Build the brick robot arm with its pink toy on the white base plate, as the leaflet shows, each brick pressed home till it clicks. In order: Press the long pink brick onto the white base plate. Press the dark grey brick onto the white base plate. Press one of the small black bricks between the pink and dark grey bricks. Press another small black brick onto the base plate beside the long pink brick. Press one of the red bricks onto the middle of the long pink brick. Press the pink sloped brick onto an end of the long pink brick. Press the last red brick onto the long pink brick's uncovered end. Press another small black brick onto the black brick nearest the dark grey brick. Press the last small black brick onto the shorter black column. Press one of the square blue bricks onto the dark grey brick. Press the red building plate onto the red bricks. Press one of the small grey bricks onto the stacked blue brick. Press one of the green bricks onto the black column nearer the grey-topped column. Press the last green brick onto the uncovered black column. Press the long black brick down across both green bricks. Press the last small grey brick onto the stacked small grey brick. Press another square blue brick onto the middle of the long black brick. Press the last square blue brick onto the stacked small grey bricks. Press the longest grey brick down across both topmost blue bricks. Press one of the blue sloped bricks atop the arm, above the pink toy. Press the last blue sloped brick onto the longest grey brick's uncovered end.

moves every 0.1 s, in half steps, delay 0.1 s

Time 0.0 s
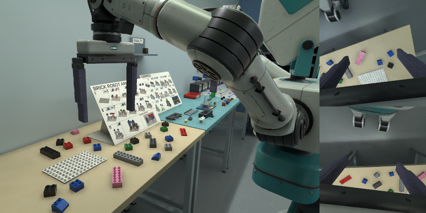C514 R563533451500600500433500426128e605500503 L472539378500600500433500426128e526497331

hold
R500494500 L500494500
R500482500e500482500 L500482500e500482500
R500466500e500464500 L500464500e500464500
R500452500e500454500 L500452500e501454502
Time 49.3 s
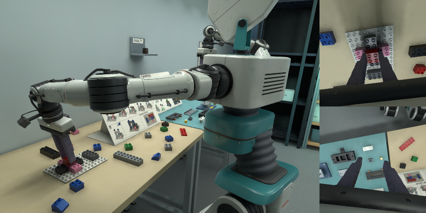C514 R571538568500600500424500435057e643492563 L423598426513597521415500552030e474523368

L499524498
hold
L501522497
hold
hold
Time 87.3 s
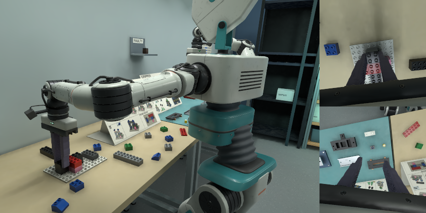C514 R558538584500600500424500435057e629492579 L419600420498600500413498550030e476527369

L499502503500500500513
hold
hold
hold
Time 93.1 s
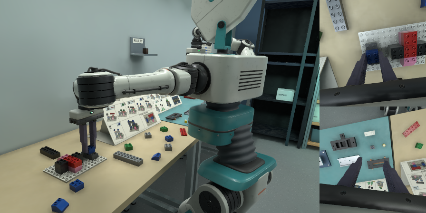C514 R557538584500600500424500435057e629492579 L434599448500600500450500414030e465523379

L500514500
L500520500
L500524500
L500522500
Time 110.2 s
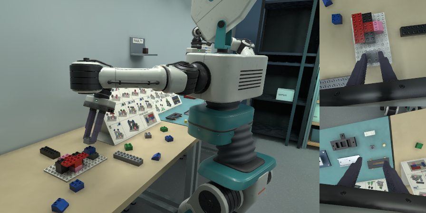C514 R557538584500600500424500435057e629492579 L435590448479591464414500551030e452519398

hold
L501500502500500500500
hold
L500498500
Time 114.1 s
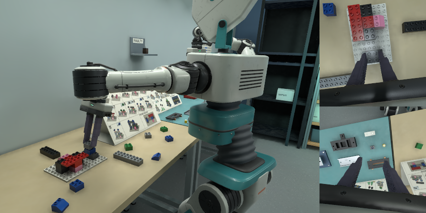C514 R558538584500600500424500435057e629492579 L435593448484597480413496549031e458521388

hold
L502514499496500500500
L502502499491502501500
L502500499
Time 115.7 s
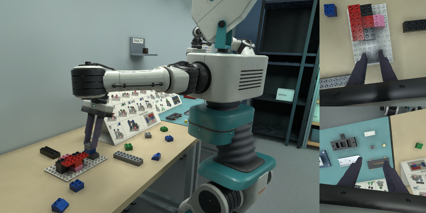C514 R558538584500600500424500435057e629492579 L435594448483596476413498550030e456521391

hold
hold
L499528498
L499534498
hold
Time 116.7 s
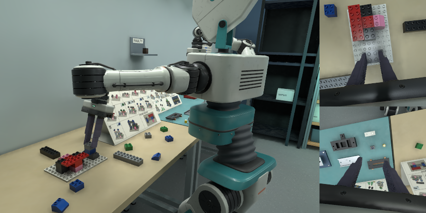C514 R558538584500600500424500435057e629492579 L435595448483595475413498550030e456521391

L501504502500500500513
hold
hold
L500504500
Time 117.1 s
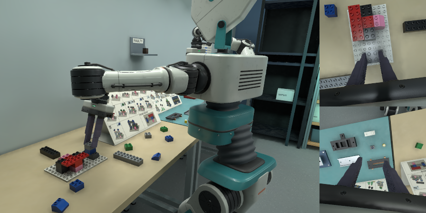C514 R557538584500600500424500435057e629492579 L435595448483595475413498550037e456521391

hold
L499500498
L500486500499500498500
L504470502500498496513
L523466514502488496500
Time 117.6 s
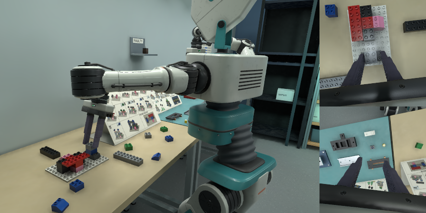C514 R557538584500600500424500435057e629492579 L435594448484595475413499550043e456521391

L545474527507476496500
L571486543515456493500
L591494557522436494500
L598502564523428495500e495488515
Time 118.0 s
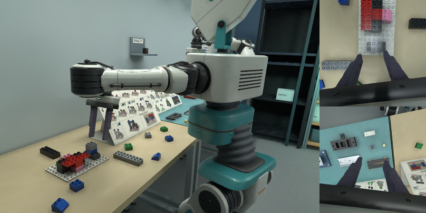C514 R557538584500600500424500435057e629492579 L445588454492597478406499533056e455520394

L595508563524428497500
L584520556523434500500
L570532546520444502500
L544536529513466502500
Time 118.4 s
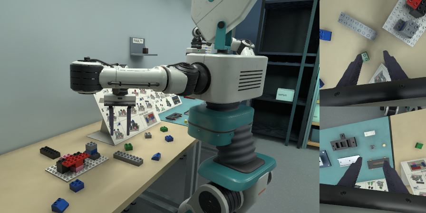C514 R557538584500600500424500435057e629492578 L466591468500600495403499476056e452519398

L521532515506486499500
L509520506503496498500
hold
hold
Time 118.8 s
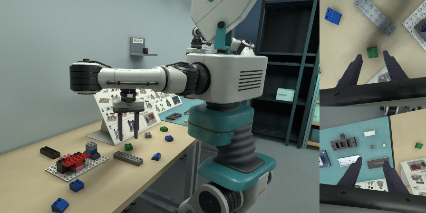C514 R557538584500600500424500435057e629492578 L471596471500600500406500465056e452519399

hold
L498520501
L498540501
L500546500
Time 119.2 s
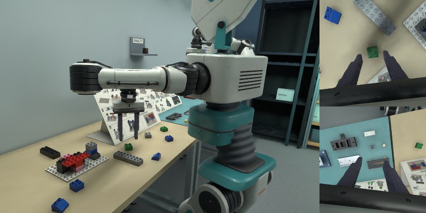C514 R557538584500600500424500435057e629492578 L471597471500600500406500465056e452520399

L501542502
L501528502
L500514500500500500460
L500504500500500500460
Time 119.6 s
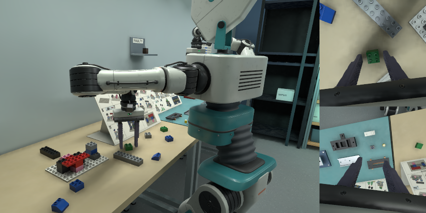C514 R557538584500600500424500435057e629492578 L471606472500600500406500465056e451522401

L500500500500500500460
L500500500
L500500500500500500460
L500500500500500500490
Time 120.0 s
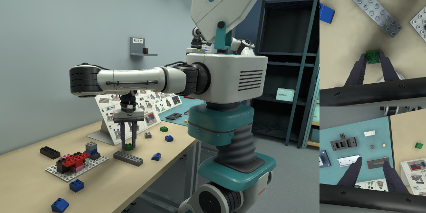C514 R557538584500600500424500435057e629492578 L471607472500600500406500465031e451522401

L500496500500500500490
L499476498500498500490
L495452496500494500500
L477430481500484500500
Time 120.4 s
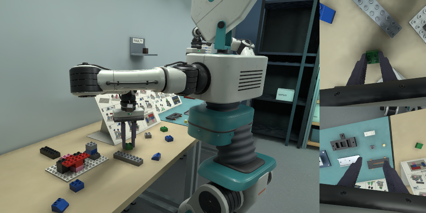C514 R557538584500600500424500435057e629492578 L471604471500600500406500465030e451522401

L454418463500472500500
L429432442500462500500
L410456426497456499500
L400478418497454499500
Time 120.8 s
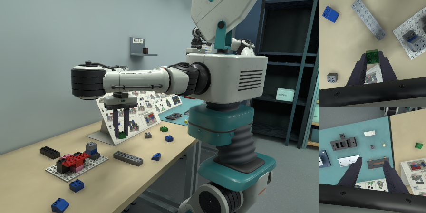C514 R557538584500600500424500435057e629492578 L459588462500600501417501444030e460522384

L398492415498454501500e546520448
L399502416498456501500e538520463
L403506419498460501500e526516474
L419510433497470502500
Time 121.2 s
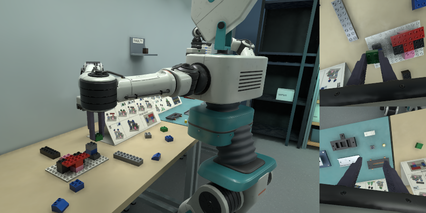C514 R557538584500600500424500435057e629492578 L440586446501600501437501422030e467525376

L438518449498484504500
L463528471499494503500
L485532488
L496522498
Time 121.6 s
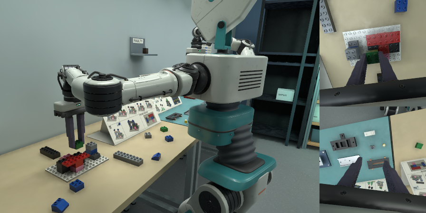C514 R557538584500600500424500435057e629492578 L427589435501600501449501414030e470526374

L500508500498500501500
hold
hold
L506506499
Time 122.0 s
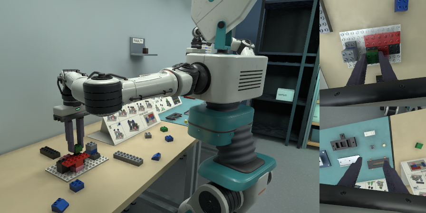C514 R557538584500600500424500435057e629492578 L426592435500600500449500414030e470526374

L511510498500502500500
L510508496
L505506497
L502506496
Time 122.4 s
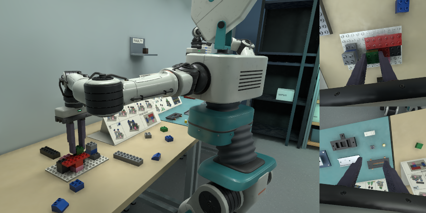C514 R557538584500600500424500435057e629492578 L428594434500600500448500414030e471526373

L500504496
L500502500
L502504503
L502508503
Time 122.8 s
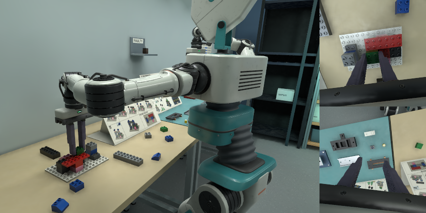C514 R557538584500600500424500435057e629492578 L428594434500600500449500414030e471526373

L500516500
L499522498
L499522498
L500522500
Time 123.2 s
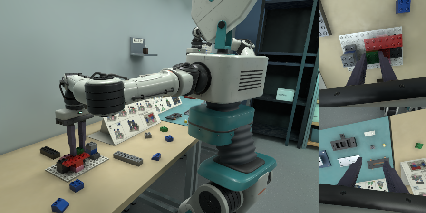C514 R558538584500600500424500435057e629492578 L428595434500600500448500414030e471526373

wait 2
L500514500
L500504500500500500514
L500504500500500500513
hold
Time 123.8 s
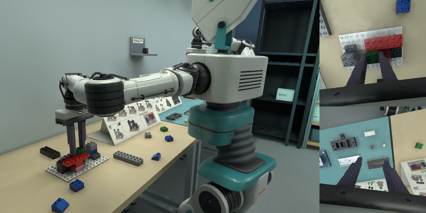C514 R557538584500600500424500435057e629492578 L428595434500600500448500414030e471526373

hold
L500496500
L501478502
L505460509500500500513
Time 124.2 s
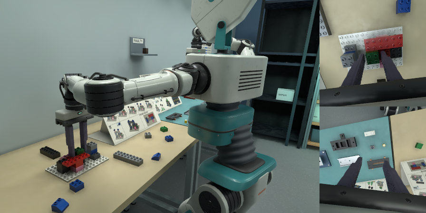C514 R557538584500600500424500435057e629492578 L428596434500600500448500414043e471526373

L523456530
L544460553500504500500
L565472575500508500500
L576484589500510500500
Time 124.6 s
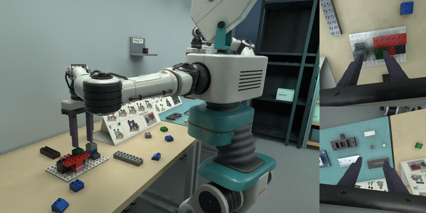C514 R557538584500600500424500435057e629492578 L433587441500600500447500415056e469525375

L581492593501512497500
L582496595501514497500
L582500595502514499500
L582500595502512499500e451470591
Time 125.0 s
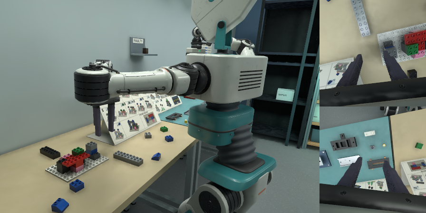C514 R557538584500600500424500435057e629492578 L453584463500600499439499421056e456520391

L582500595502512499500e453462604
L580500596502514499500
L582502595502514499500
L581500598502514499500
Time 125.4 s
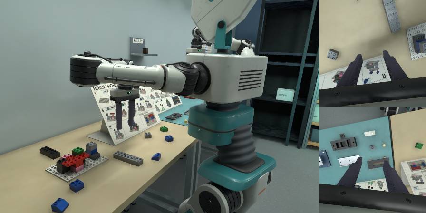C514 R557538584500600500424500435057e629492578 L468584481499600499433499426056e449514409

L581500598502512499500e493474634
L581500598502512499500
L580500596502514499500
L582502595501514497500
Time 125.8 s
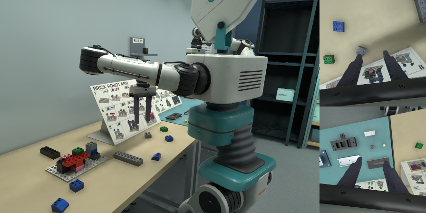C514 R557538584500600500424500435057e629492578 L486584502499600499426499433056e447509439

L580508596502512499500e539496621
L578518596503512498500e549502613
L569532585503510498500
L554542568
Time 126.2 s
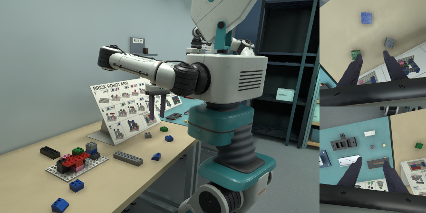C514 R557538584500600500424500435057e629492578 L506587524500600499419499441056e458510471

L533544543503502501500
L514538522
L502522511
hold
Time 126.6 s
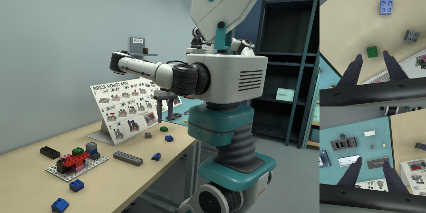C514 R557538584500600500424500435057e629492578 L512595532500600499418499443056e462514478

hold
L500500500
L500504500
L499520498500502500500
